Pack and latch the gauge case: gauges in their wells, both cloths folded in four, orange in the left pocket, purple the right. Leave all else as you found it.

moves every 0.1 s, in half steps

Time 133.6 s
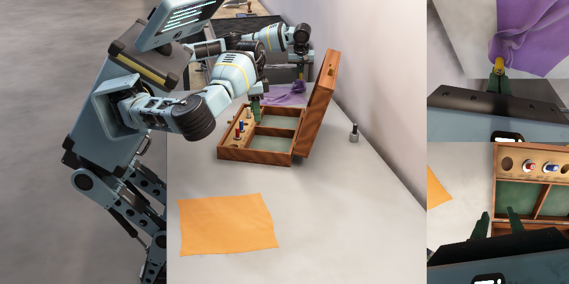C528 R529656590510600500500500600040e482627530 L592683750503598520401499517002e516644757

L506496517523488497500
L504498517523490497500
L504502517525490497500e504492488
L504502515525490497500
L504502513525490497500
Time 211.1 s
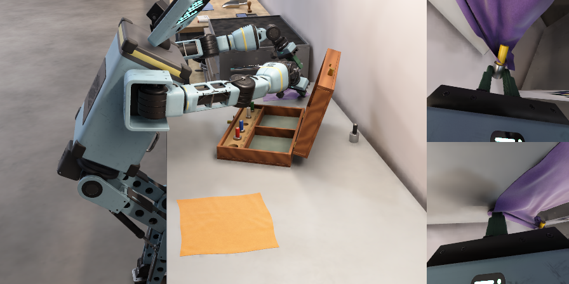C528 R593695729545572553425499566000e519653641 L596683782560580494455540579023e489650771

hold
hold
hold
hold
hold
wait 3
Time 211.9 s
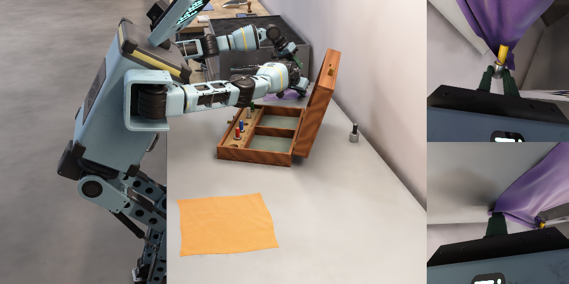C528 R593695729545572553425499566000e519653641 L596683782560580494455540579023e489650771

hold
hold
hold
hold
hold
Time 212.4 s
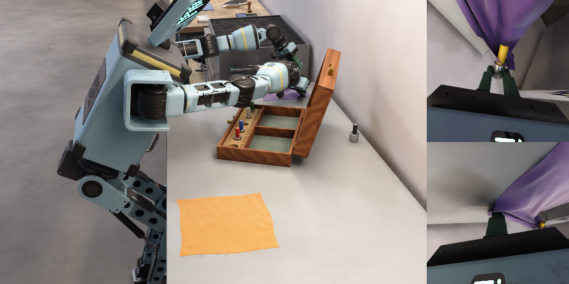C528 R593695729545572553425499566000e519653641 L596683782560580494455540579023e489650771

hold
hold
hold
hold
hold
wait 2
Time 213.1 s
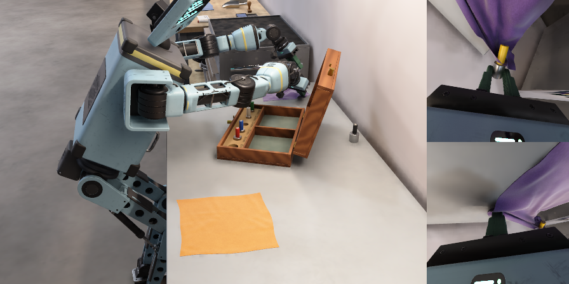C528 R593695729545572553425499566000e519653641 L596683782560580494455540579023e489650771

hold
hold
hold
hold
hold
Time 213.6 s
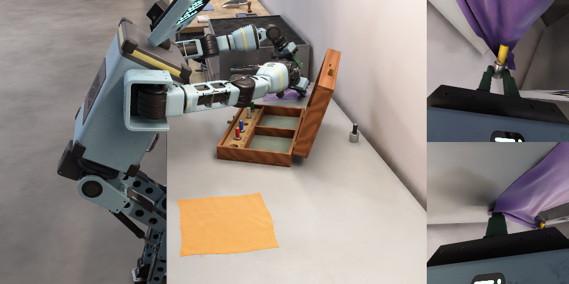C528 R593695729545572553425499566000e519653641 L596683782560580494455540579023e489650771

hold
hold
hold
hold
hold
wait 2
